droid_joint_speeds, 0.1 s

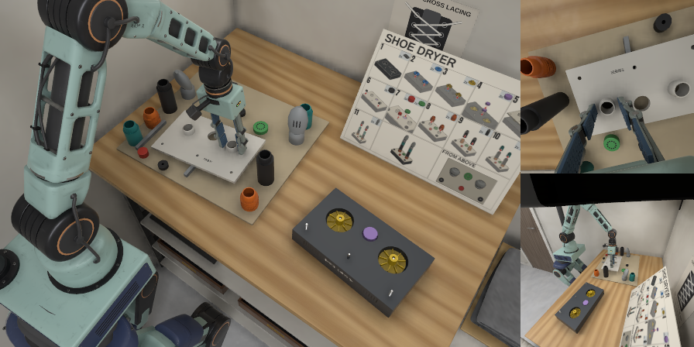R joints 6 28 3 112 -10 40 4, 479 -48 855, 0 -9 -100, -1 100 -9, 48. Torso joints 305. Base. Camera -115 -528 1746, 49 33 -81, 52 -86 -4

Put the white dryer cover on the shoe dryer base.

[0.00, 0.00, 0.00, 0.00, 0.00, 0.00, 0.00, 0.85, 0.000, 0.000, 0.000, 0.00]
